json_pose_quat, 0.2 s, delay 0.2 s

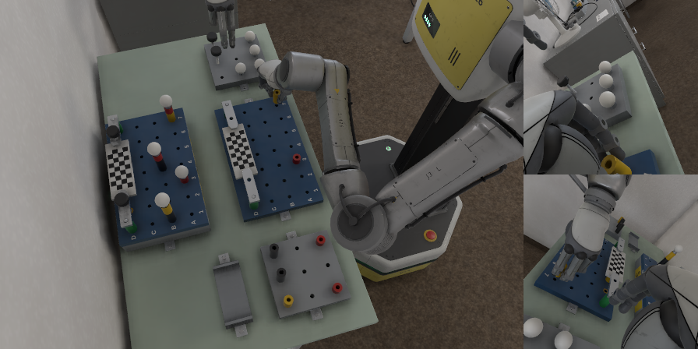R 523 -299 169, 0 1 -100, 18 98 1, 104, tips 9 -10 133, 25 112 135, 7 111 136, -11 44 71. L 436 -133 63, 0 0 -100, -26 97 0, 13, tips 16 -35 134, 25 -63 136, 6 -63 136, -11 -45 63. Base. Camera 656 526 946, -12 -44 -89, -96 26 0
{"right": {"position": [0.523, -0.299, 0.169], "rotation": [0.001, -0.088, -0.996, -0.003], "gripper": 0.104, "thumb": [0.009, -0.010, 0.133], "index": [0.025, 0.112, 0.135], "middle": [0.007, 0.111, 0.136], "ring": [-0.011, 0.044, 0.071]}, "left": {"position": [0.436, -0.133, 0.063], "rotation": [0.000, 0.131, -0.991, -0.001], "gripper": 0.013, "thumb": [0.016, -0.035, 0.134], "index": [0.025, -0.063, 0.136], "middle": [0.006, -0.063, 0.136], "ring": [-0.011, -0.045, 0.063]}, "base": [0.000, 0.000, 0.000]}

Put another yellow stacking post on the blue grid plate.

{"right": {"position": [0.529, -0.302, 0.168], "rotation": [0.002, -0.133, -0.991, -0.004], "gripper": 0.081, "thumb": [0.011, 0.003, 0.134], "index": [0.026, 0.099, 0.136], "middle": [0.007, 0.098, 0.136], "ring": [-0.011, 0.044, 0.070]}, "left": {"position": [0.436, -0.134, 0.058], "gripper": 0.000, "thumb": [0.014, -0.041, 0.133], "index": [0.025, -0.060, 0.135], "middle": [0.006, -0.061, 0.135]}}
